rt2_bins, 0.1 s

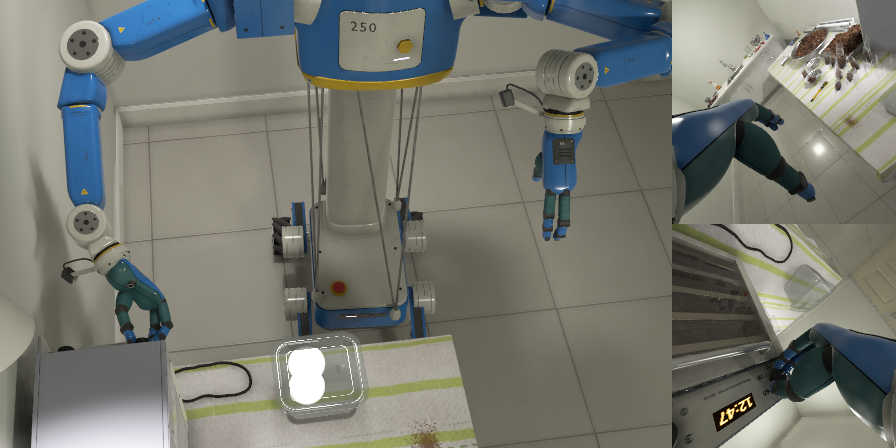R 626 -445 296, 100 7 0, -6 83 -55, 18, tips 12 26 124, 21 57 125, 4 60 126. L 516 228 488, 0 0 -100, -100 0 0, 96, tips 15 12 123, 21 -106 124, 4 -106 125. Base. Camera 1388 -198 1726, -57 6 -82, 7 100 2

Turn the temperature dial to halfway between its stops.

0 128 128 128 142 129 128 247 128 128 128 128 128 128 128 128 128 128 128 128 128 128 128 0 128 128 128 128 128 128 128 128 128 128 128 128
